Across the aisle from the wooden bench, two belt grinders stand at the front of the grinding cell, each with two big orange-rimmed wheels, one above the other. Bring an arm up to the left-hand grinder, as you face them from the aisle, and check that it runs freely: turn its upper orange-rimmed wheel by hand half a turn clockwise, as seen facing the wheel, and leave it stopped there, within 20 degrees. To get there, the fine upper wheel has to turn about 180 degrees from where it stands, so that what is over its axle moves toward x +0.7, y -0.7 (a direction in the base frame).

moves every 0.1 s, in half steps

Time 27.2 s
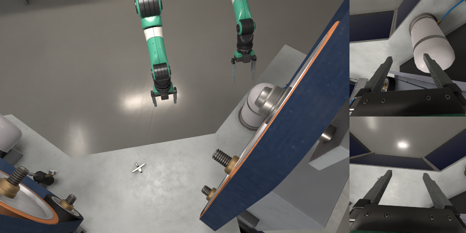C565 R484759383500600500598500517080e476654425 L577758413508588453598500517080e563677496

hold
B501496503
B503485511
B506470523
B509457534
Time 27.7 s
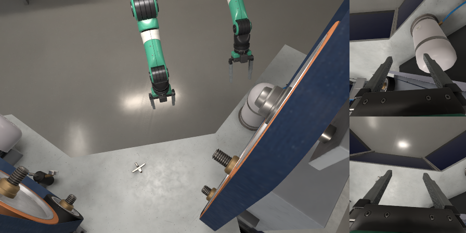C565 R483759380500600500598500520080e472654422 L574758413510588453598500520080e557677496

B512447542
B513440546
B514438547
B513441545
B512449540
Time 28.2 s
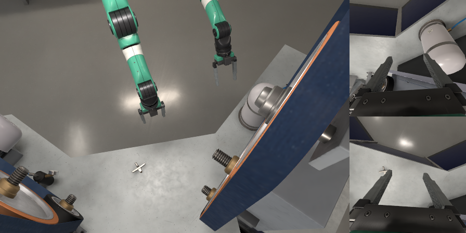C565 R471759362500600500593500537080e455654404 L556758410517588455593500537080e527677490

B509459532
B506473522
B502488510
hold
hold
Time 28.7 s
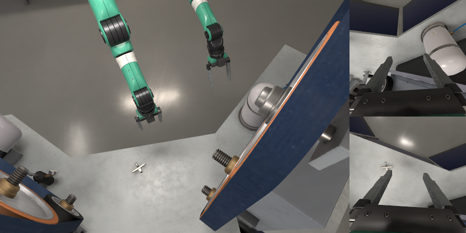C565 R469759357500600500591500542080e449654395 L551758409520588457591500542080e515677486

hold
hold
hold
R517490479492498494500
R535478454485496487500
R559458425477494481500
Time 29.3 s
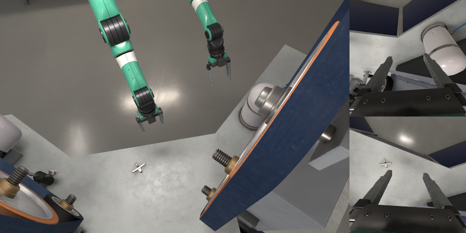C565 R472757353503600496590499543080e449655396 L551758409520588457591500542080e516677486

R576440404469494474500
R586422395466492472500
R592408395464490470500
R590396401462488470500
R590388407462488470500
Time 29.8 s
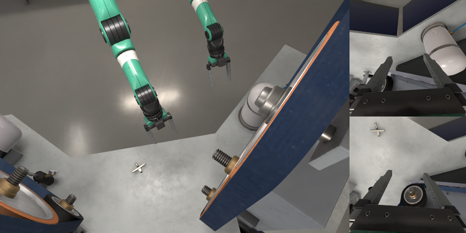C565 R488741334522594475587493549080e449657398 L551758409520588456591500542080e516677486

R583380415462488470500
R577376420462488470500
R570368430460488470500
R564360438460486472500
R561354446460486472500
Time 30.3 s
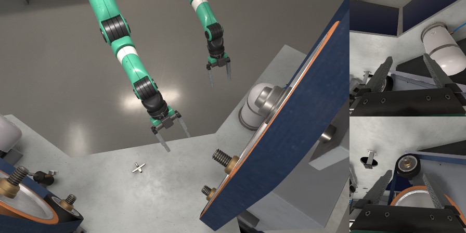C565 R502717320542579455581490558080e448659400 L551758409520588457591500542080e516677486

R557350453460486474500
R553348459460486474500
R550346465462488474500
R546342469461488476500
R542340472461488476500
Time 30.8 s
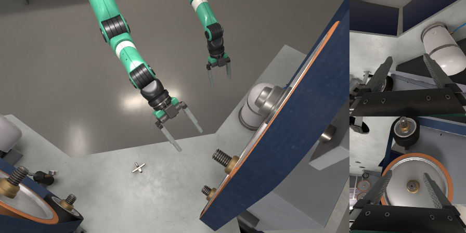C565 R512688312557558442574494567080e448660401 L551758409520588456591500542080e516677486

R539336478461488478500
R535334480463488478500
R533334486463488480500
R529334490465488482500
R526336494465488482500
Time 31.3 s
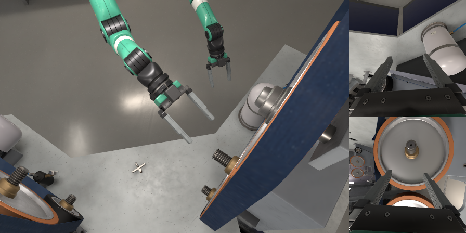C565 R518656309568535436568501573080e449658399 L551758409520588456591500542080e516677486

R524334497465488482500
R524336499465488484500
R522334501465488484500
R520334503467488484500
R518334505467490486500
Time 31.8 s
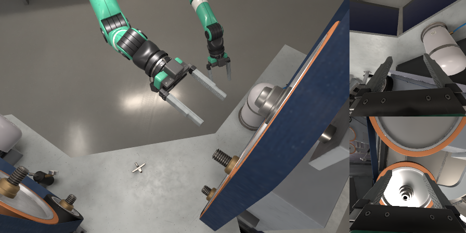C565 R522628309575515436563511577080e452652394 L551758409520588456591500542080e516677486

R516346507471490486500
R513364509473492488500
R511394509479494491500
R508420506484496493500
R506450504490498495500
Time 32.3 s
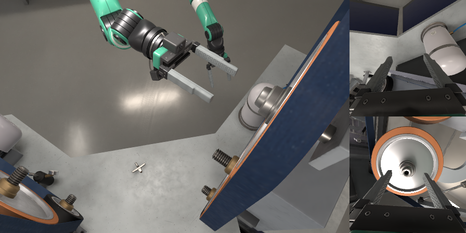C565 R525602310579498439561519577080e454644388 L551758409520588456591500542080e516677486

hold
hold
hold
hold
R519490487500498502500
R538482470502498504500
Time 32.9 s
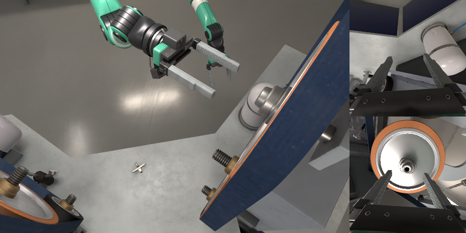C565 R525600310579496439561520577080e455643387 L551758409520588456591500542080e516677486

R561476456502496504500
R573478446504498504500
R573486448502498504500
R565492454
R550496463
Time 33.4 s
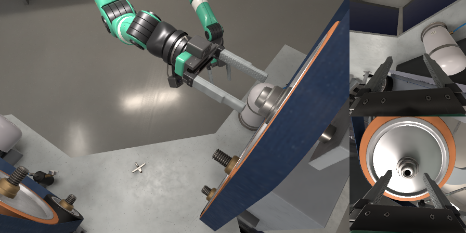C565 R537596302580499440558521579080e461628382 L551758409520588456591500542080e516677486

R536498474
R521498483
hold
hold
R500500498500500500460
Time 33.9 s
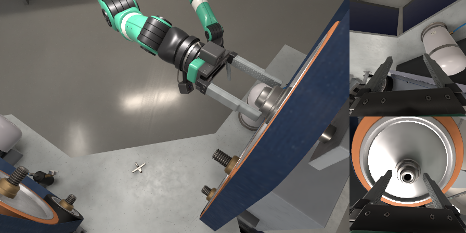C565 R542596298580500440558521579080e463622381 L551758409520588456591500542080e516677486

R500500500500500500460
R500500500500500500460
R500500500500500500460
R500500500500500500460
R500500500500500500490
R500500500500500500490
R500500500500500500490
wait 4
R500500498510500493500
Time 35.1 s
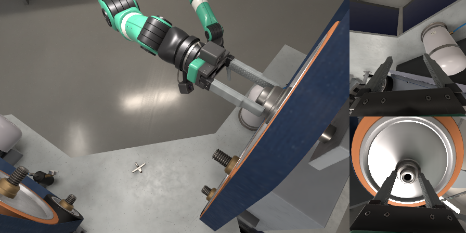C565 R542596298580500440558521579056e463622381 L551758409520588456591500542080e516677486

R500500498523500483500
R500500498544500469500
R500500498563500454500
R500500498582500439500
R500500498592500429500
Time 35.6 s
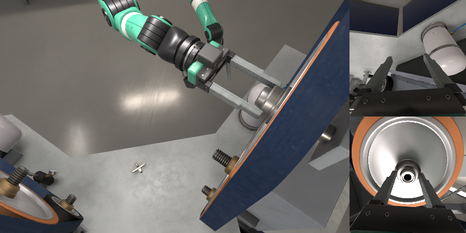C565 R542596297580500440559488580055e463621381 L551758410520588456591500542080e516677486

R500500498599500426500
R500500498601500424500
R500500498599500424500
R500500498599500426500
R500500498597500426500
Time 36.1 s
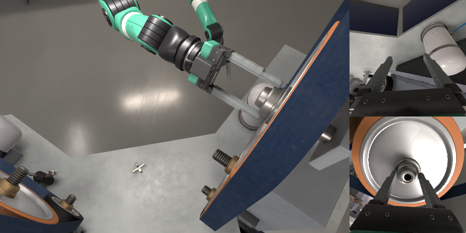C565 R542596297580500440533416543056e464622381 L551758410520588457591500542080e516677486

R498500498597500426500
R498500498597500426500
R498498500599500424500
R498498500599500424500
R498498500597500424500
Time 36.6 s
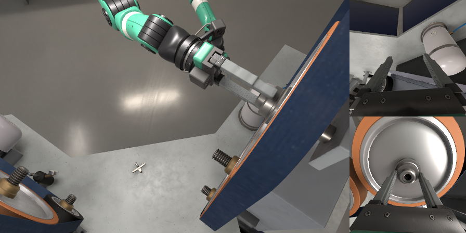C565 R542596297580501440484404477056e464621381 L551758410520588457591500542080e516677486

R500498500597500424500
R500498500595500426500
R500498500586500431500
R498498500576502438500
R498498500559502451500
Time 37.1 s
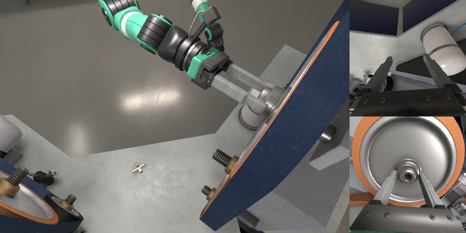C565 R543596297580502440447456427056e464621381 L551758409520588457591500542080e516677486

R498498498542502464500
R498498498523502479500
hold
hold
hold
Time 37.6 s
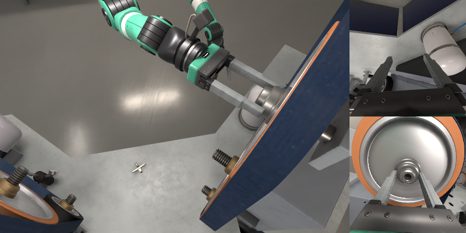C565 R543596297580500440442480421056e463621381 L551758410520588457591500542080e516677486

hold
hold
R498498498500502500524
hold
hold
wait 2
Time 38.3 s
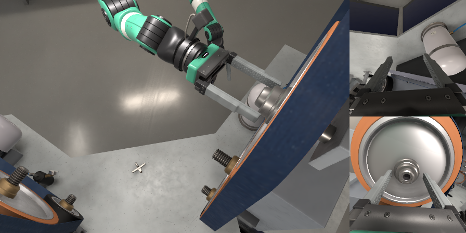C565 R542596297580500440441480422080e463621381 L551758409520588456591500542080e516677486

hold
R489500509
R470502526
R441500547498500498500
R414498565496502494500
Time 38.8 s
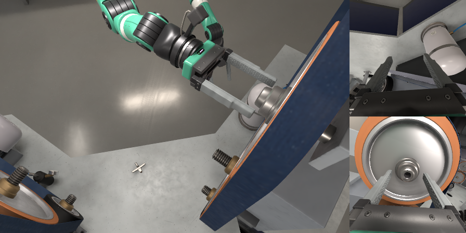C565 R539596300580500440441480422080e462627382 L551758409520588457591500542080e516677486

R397496574495504488500
R391494578491506481500
R408494565491504479500
R439494542
hold
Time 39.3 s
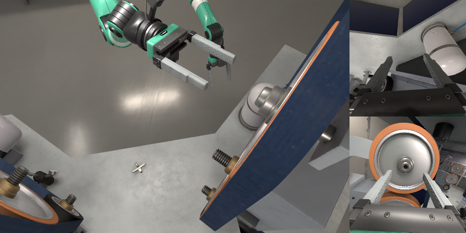C565 R521595313577490438437483424080e453645389 L551758409520588457591500542080e516677486

hold
hold
hold
hold
hold
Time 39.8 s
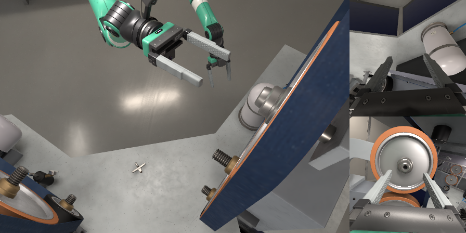C565 R520595314577488438437483424080e453646389 L551758409520588456591500542080e516677486

hold
hold
hold
hold
hold
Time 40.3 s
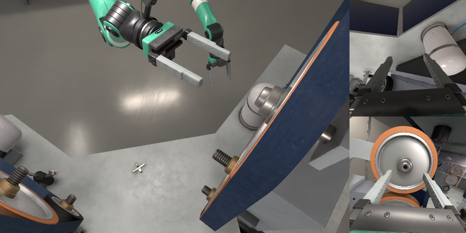C565 R520595314577488438437483424080e453646389 L551758409520588456591500542080e516677486

done
